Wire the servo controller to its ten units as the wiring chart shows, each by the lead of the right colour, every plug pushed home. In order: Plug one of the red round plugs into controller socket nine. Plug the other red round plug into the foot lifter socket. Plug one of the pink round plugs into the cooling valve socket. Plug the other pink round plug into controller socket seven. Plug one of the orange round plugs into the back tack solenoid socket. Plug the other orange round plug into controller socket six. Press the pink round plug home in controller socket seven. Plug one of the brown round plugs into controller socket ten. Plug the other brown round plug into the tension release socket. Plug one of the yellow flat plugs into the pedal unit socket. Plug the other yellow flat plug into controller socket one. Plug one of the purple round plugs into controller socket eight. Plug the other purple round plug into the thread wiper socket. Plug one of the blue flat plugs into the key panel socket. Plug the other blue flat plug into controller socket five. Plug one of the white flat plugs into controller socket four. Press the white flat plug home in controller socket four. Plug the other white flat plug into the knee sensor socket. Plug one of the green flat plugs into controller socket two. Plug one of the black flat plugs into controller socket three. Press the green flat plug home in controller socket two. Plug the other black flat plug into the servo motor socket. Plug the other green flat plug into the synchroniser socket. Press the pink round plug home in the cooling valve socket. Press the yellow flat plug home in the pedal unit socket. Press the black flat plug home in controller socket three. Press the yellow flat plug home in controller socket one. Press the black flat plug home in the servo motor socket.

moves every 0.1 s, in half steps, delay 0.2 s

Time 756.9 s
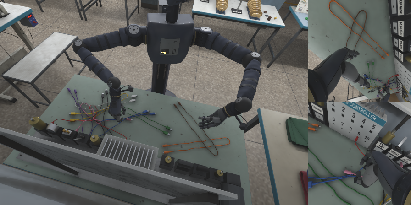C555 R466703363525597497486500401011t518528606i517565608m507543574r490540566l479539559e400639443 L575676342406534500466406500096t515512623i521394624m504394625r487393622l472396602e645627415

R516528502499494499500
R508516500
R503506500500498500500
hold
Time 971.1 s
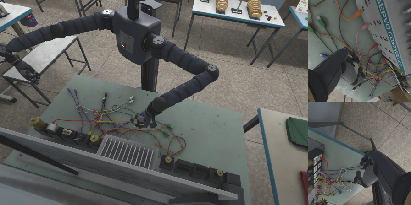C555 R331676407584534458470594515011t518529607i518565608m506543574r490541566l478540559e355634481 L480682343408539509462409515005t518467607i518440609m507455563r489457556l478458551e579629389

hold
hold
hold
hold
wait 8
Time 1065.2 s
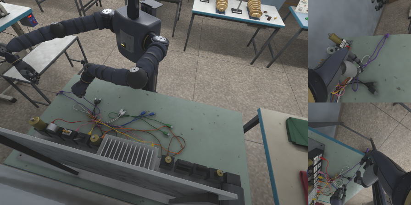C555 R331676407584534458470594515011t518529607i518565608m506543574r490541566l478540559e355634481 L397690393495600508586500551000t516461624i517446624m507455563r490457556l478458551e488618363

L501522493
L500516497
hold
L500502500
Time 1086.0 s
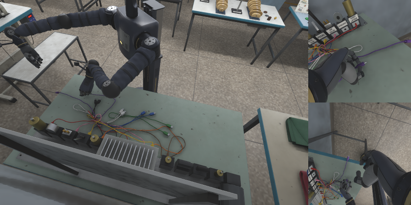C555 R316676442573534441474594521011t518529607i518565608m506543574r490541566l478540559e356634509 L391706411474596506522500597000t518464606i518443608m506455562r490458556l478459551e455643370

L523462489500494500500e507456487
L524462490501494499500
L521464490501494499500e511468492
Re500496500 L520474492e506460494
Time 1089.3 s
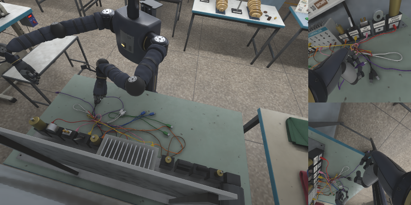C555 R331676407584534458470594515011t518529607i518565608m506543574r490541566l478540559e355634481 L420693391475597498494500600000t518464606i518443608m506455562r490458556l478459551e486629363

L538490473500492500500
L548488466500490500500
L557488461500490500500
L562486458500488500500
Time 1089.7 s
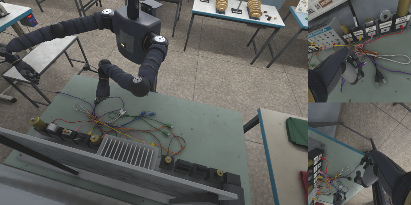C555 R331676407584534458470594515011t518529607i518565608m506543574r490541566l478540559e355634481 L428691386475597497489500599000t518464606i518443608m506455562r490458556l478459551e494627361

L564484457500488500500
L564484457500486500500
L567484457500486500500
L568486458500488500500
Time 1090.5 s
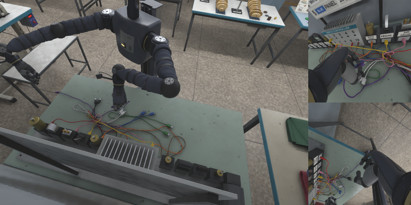C555 R331676406584534458470594515011t518529607i518565608m506543574r490541566l478540559e355634481 L456685368475597493471500596000t518464606i518443608m506455562r490458556l478459551e530624359

L574504472500486500500
L575504474500486500500
L577502472500488500500
L577500472500488500500
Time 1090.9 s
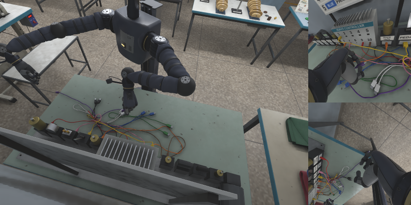C555 R331676406584534458470594515011t518529607i518565608m506543574r490541566l478540559e355634481 L472686362476597490462500592000t518464606i518443608m506455562r490458556l478459551e548626365

L575502474499488499500
L574502472499488499500
L574502472500488500500
L577504475500486500500
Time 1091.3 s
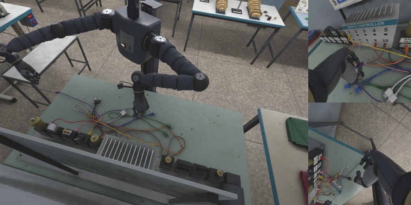C555 R331676407584534458470594515011t518529607i518565608m506543574r490541566l478540559e355634481 L488686356477597488454500589000t518464606i518443608m506455562r490458556l478459551e566629376

L576506481500484500500
L576508483500484500500
L578512485499482499500e551516565
L581514485499480499500e545518565
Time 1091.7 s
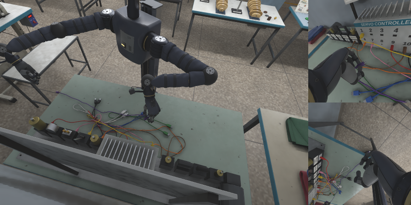C555 R331676406584534458470594515011t518529607i518565608m506543574r490541566l478540559e355634481 L504687351478597486444500583000t518464606i518443608m506455562r490458556l478459551e580631389

L581512485500480500500
L574510486500482500500
L561510490500484500500
L547506493500488500500
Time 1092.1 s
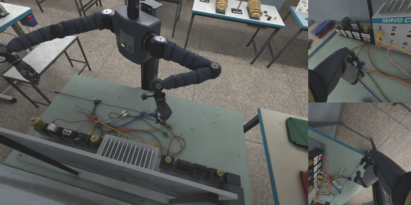C555 R331676407584534458469594515011t518529607i518565608m506543574r490541566l478540559e355634481 L521690348480597483433500575000t519464606i518443608m506455562r490458556l478459551e589634403

L533504496500492500500
L520502497499494499500
hold
hold
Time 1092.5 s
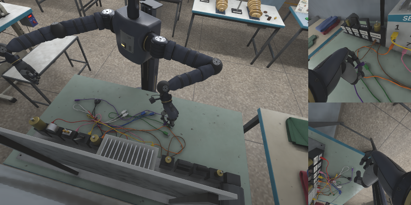C555 R331676406584534458469594515011t518529607i518565608m506543574r490541566l478540559e355634481 L529691347482597481428500570000t519464606i518443608m506455562r490458556l478459551e591634409

hold
L500500500
hold
L504500499
L510502499501498501500
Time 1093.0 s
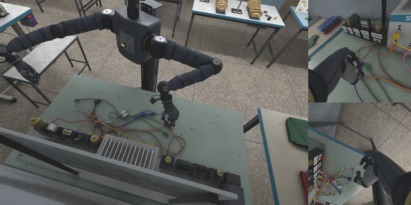C555 R331676406584534458469594515011t518529607i518565608m506543574r490541566l478540559e355634481 L529691347482597481428501569000t519464606i518443608m506455562r490458556l478459551e591634409

L516504499e504508516
L520504497500496500500
L524504496500496500500
L530504496500496500500
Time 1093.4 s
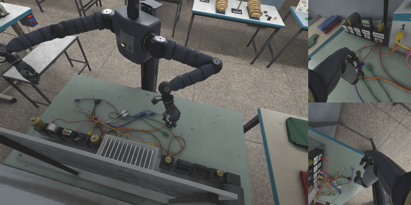C555 R331676407584534458469594515011t518529607i518565608m506543574r490541566l478540559e355634481 L532692346482597481427500568000t519464606i518443608m506455562r490458556l478459551e592635411

L533504496500494500500
L531504495500494500500
L531502495500496500500
L531502495500496500500e506506523
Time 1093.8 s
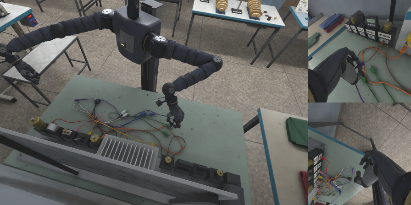C555 R331676407584534458470594515011t518529607i518565608m506543574r490541566l478540559e355634481 L538693345483597481424500565000t519464606i518443608m506455562r490458556l478459551e594634416

L531504495500494500500e506506520
L530504493500494500500e504504516
L530504493500496500500e504498516
L533504493500496500500e503500517
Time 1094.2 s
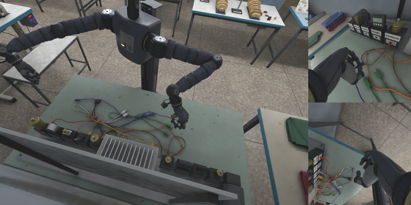C555 R331676406584534458469594515011t518529607i518565608m506543574r490541566l478540559e355634481 L545694344483597480422500562000t519464606i518443608m506455562r490458556l478459551e595635420

L533504493500494500500e503502517
L533504493500494500500e503502514
L534506495500494500500e503500514
L533504496e503502517
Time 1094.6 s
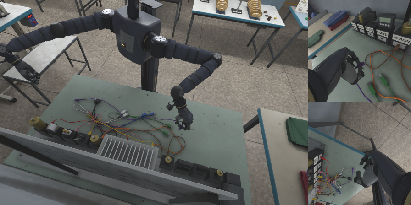C555 R331676407584534458469594515011t518529607i518565608m506543574r490541566l478540559e355634481 L552695342484597480420499559000t519464606i518443608m506455562r490458556l478459551e596635424

L528502495500496500500e501500513
L521502496500496500500
L514502497
L510504499
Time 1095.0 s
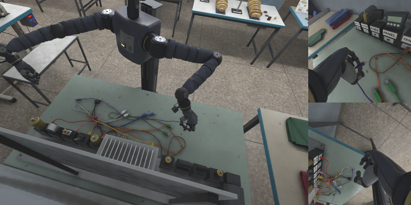C555 R331675407584534458469594515011t518529607i518565608m506543574r490541566l478540559e355634481 L558695341485597479418499557000t519464606i518443608m506455562r490458556l478459551e596635427

hold
L501498501500498500500
L500498500
hold
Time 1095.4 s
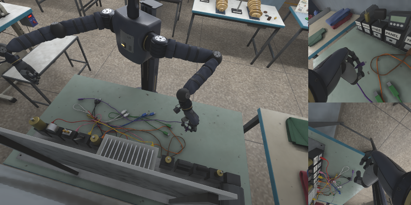C555 R331676406584534458470594515011t518529607i518565608m506543574r490541566l478540559e355634481 L559696341485597479417499556000t519464606i518443608m506455562r490458556l478459551e596635427

L500500500
hold
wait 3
L490500501
L479500501501498499500
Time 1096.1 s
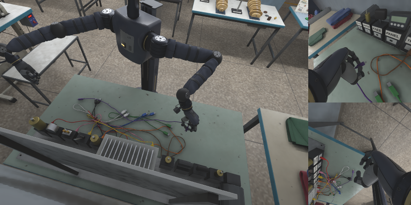C555 R331676406584534458469594515011t518529607i518565608m506543574r490541566l478540559e355634481 L559696341485597479417499556000t519464606i518443608m506455562r490458556l478459551e596635427

L465498501
L455496500501496499500
L442496504501494499500e485504445
L432498505501494499500e481504435
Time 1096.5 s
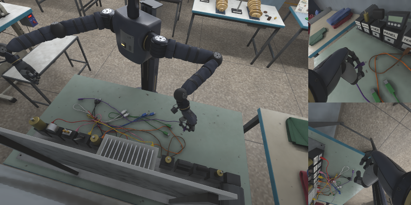C555 R331676406584534458469594515011t518529607i518565608m506543574r490541566l478540559e355634481 L554696341486597480416499555000t519464606i518443608m506455562r490458556l478459551e595635421

L431498507501494499500e475500429
L431496507501494499500
L431496504501494499500
L431496504504494499500
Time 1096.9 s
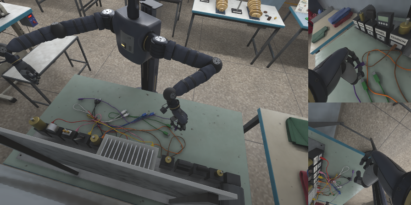C555 R331676406584534458469594515011t518529607i518565608m506543574r490541566l478540559e355635481 L540695342488597480414500551000t519464606i518443608m506455562r490458556l478459551e590635406

L431498504504494499500
L431498504501494499500
L431500504501494499500
L432502502501494499500
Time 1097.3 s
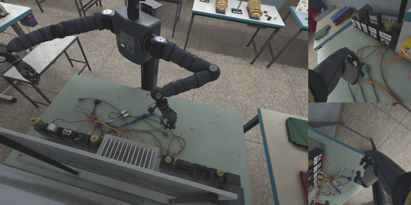C555 R331676406584534458469594515011t518529607i518565608m506543574r490541566l478540559e355634481 L525694343490598481412500547000t519464606i518443608m506455562r490458556l478459551e580632389

L432506497503492500500e430480432
L434512493503492500500e424482437
L435520488500490500500e423486444
L438524488500490500500e421492451
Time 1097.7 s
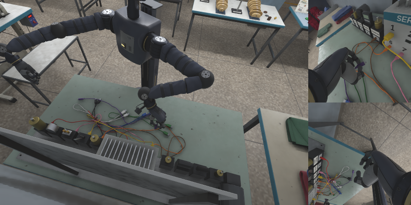C555 R331675406584534458469594515011t518529607i518565608m506543574r490541566l478540559e355634481 L511695343492598481409500542000t519464606i518443608m506455562r490458556l478459551e565628375

L436522487500490500500
L439520484500490500500
L442520476501492501500
L449522469501494501500
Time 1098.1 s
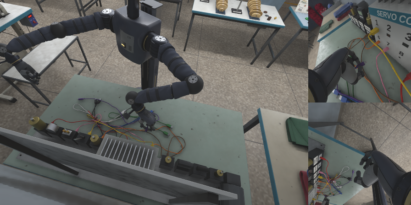C555 R331676406584534458469594515011t518529607i518565608m506543574r490541566l478540559e355634481 L497700340494598481406501535000t519464606i518443608m506455562r490458556l478459551e548628365

L465518462499496501500
L479512459
L489506466
L496504479
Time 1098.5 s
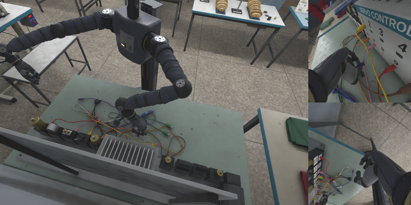C555 R331676406584534458469594515011t518529607i518565608m506543574r490541566l478540559e355634481 L488704333494598480405501531000t519464606i518443608m506455562r490458556l478459551e538629361

L499502490
hold
hold
hold
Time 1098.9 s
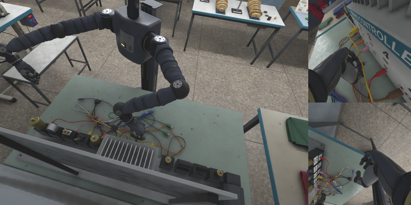C555 R331676406584534458469594515011t518529607i518565608m506543574r490541566l478540559e355634481 L487705329494598480405500531000t519464606i518443608m506455562r490458556l478459551e537629361

L499500499
L497500494
L497500491500498500500
L499500487
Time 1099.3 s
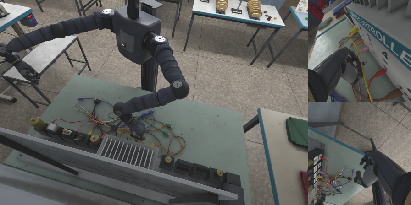C555 R331676406584534458469594515011t518529607i518565608m506543574r490541566l478540559e355634481 L486705328494598480405500531000t519464606i518443608m506455562r490458556l478459551e537629361

L499500484500498500500
L497500483500498500500
L496500484
L496500490500498500500
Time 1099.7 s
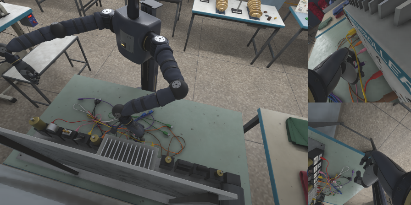C555 R331676406584534458469594515011t518529607i518565608m506543574r490541566l478540559e355634481 L486705325494598480404500530000t519464606i518443608m506455562r490458556l478459551e535629360

L497500491
hold
L500498497
hold
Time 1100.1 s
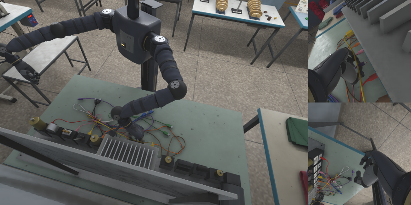C555 R331676406584534458469594515011t518529607i518565608m506543574r490541566l478540559e355634481 L485706323494598480404500529000t519464606i518443608m506455562r490458556l478459551e534629360

hold
L500500500
hold
L499500499
L499500496
L497500494
L496500493
L499500493
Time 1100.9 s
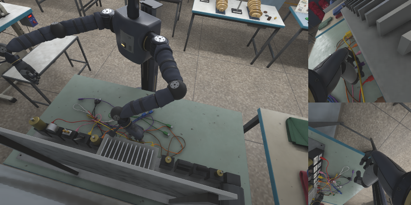C555 R331676407584534458469594515011t518529607i518565608m506543574r490541566l478540559e355634481 L485705322494598480404500529000t519464606i518443608m506455562r490458556l478459551e534629360

L499500493
L500500494
L499500496
L500500497
